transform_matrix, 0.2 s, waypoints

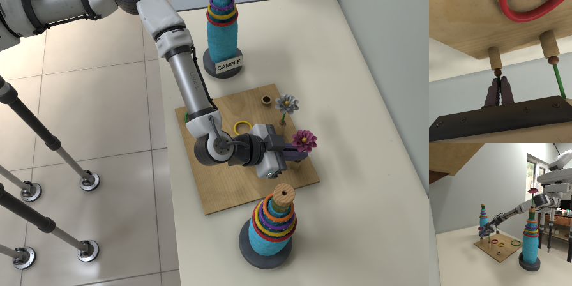R 909 -244 81, 89 5 -45, -5 100 0, 6. Camera 682 -585 817, 4 47 -88, 99 -14 -3
matrix: -0.451 -0.053 0.891 0.909 -0.026 0.999 0.046 -0.244 -0.892 -0.002 -0.452 0.081; gripper: 0.006

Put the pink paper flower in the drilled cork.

matrix: -0.451 -0.053 0.891 0.908 -0.026 0.999 0.046 -0.244 -0.892 -0.003 -0.451 0.081
